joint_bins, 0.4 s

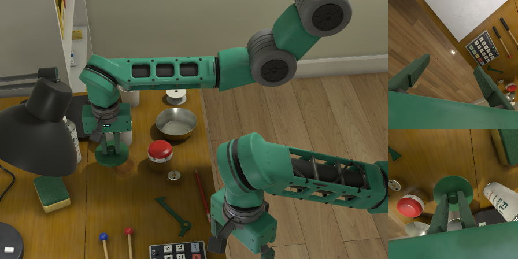R joints 37 8 14 69 144 112 54, 401 -534 66, 0 0 -100, 80 -60 1, 20. L joints -27 31 -8 94 108 161 135, 476 -4 253, 0 0 -100, 0 -100 0, 104. Torso joints 466. Base. Camera 969 463 1205, -47 -56 -69, -76 65 -1

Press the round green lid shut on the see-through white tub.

152 121 140 137 116 149 92 26 128 128 128 128 128 128 128 255 128 128 128 128
